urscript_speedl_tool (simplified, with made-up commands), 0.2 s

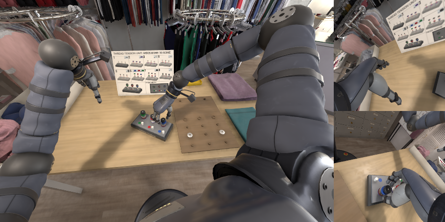R -19 459 359, 0 100 0, -85 0 -52, 34, tips 15 22 124, 24 71 125, 6 71 125, -10 40 66, -21 39 59. L -305 309 391, 0 100 0, 47 0 -88, 96, tips 15 12 123, 21 -106 124, 4 -106 125, -13 -107 122, -28 -104 102. Base. Camera 546, 0 74 67, 100 0 0

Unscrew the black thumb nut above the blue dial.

right: speedl(in_tool([0.003, 0.005, 0.000, 0.01, 0.02, 1.93]), a=5)
right: rq_move(166)
right: set_thumb([0.000, 0.000, 0.000])
right: set_index([0.000, 0.000, 0.000])
right: set_middle([0.000, 0.000, 0.000])
right: set_ring([0.000, 0.000, 0.000])
right: set_little([0.000, 0.000, 0.000])
left: speedl(in_tool([0.000, 0.000, 0.000, 0.00, 0.00, 0.00]), a=5)
left: rq_move(0)
left: set_thumb([0.000, 0.000, 0.000])
left: set_index([0.000, 0.000, 0.000])
left: set_middle([0.000, 0.000, 0.000])
left: set_ring([0.000, 0.000, 0.000])
left: set_little([0.000, 0.000, 0.000])
set_base([0.000, 0.000, 0.00])
